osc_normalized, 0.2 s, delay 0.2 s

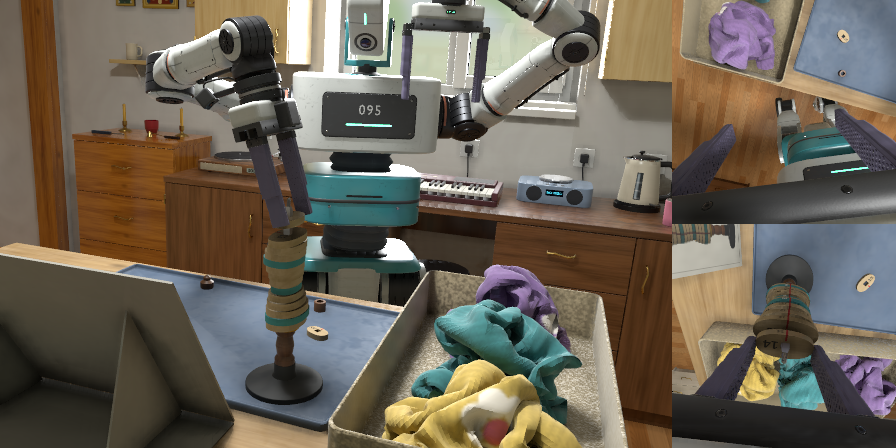R 599 -167 290, 14 28 -95, -90 44 0, 71. L 280 120 455, 0 0 -100, 0 -100 0, 128. Base. Camera 1514 -179 514, -96 8 -25, 7 100 4

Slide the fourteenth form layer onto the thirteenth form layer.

[-0.001, -0.001, -0.029, 0.000, 0.000, 0.000, 0.04, 0.000, 0.000, 0.000, 0.000, 0.000, 0.000, -1.00, 0.000, 0.000, 0.000]
